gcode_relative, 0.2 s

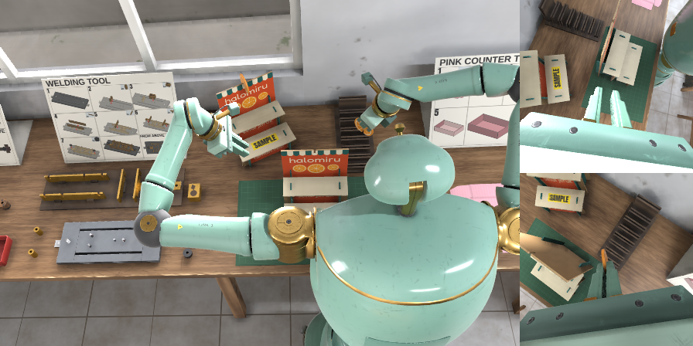R 468 31 253, 27 28 -92, 72 -69 0, 3. L 377 368 283, 3 -55 -83, -100 -7 1, 16. Base. Camera -429 197 1507, 51 9 -86, 1 -100 -10

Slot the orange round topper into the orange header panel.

T1 G91 G1 X-13.5 Y23.1 Z11.8 A-0.1 B0.0 C-8.3 S0.1
